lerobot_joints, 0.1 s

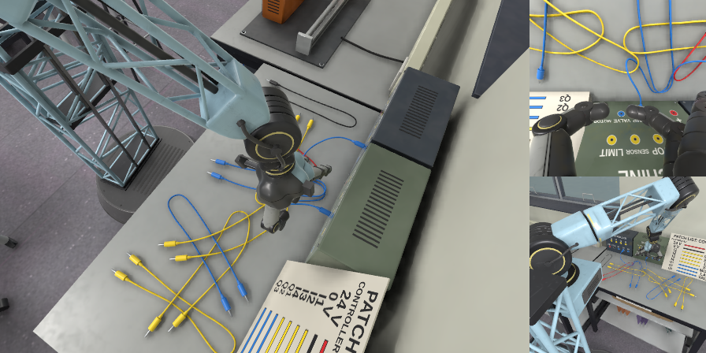R joints 46 75 40 89 -77 31 -45, 793 -228 120, 23 0 -97, 18 98 5, 25, tips 0 -25 158, 30 125 157, 0 23 160, -30 124 157. Torso joints 857. Camera 811 -469 712, -15 44 -89, 93 37 3
{"j1.pos": 46.1, "j2.pos": 74.8, "j3.pos": 40.2, "j4.pos": 89.4, "j5.pos": -77.4, "j6.pos": 31.2, "j7.pos": -44.7, "grip.pos": 16, "thumb_x.pos": 0.0, "thumb_y.pos": -25.0, "thumb_z.pos": 157.8, "index_x.pos": 30.3, "index_y.pos": 124.6, "index_z.pos": 157.1, "middle_x.pos": 0.0, "middle_y.pos": 23.1, "middle_z.pos": 160.1, "ring_x.pos": -30.3, "ring_y.pos": 124.3, "ring_z.pos": 157.3, "t1.pos": 857.1}

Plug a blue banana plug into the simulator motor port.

{"j1.pos": 51.5, "j2.pos": 75.7, "j3.pos": 40.7, "j4.pos": 89.4, "j5.pos": -75.8, "j6.pos": 31.0, "j7.pos": -46.1, "grip.pos": 16, "thumb_x.pos": 0.0, "thumb_y.pos": -25.8, "thumb_z.pos": 157.6, "index_x.pos": 30.3, "index_y.pos": 124.1, "index_z.pos": 157.7, "middle_x.pos": 0.0, "middle_y.pos": 23.6, "middle_z.pos": 160.0, "ring_x.pos": -30.3, "ring_y.pos": 124.8, "ring_z.pos": 157.3, "t1.pos": 857.5}
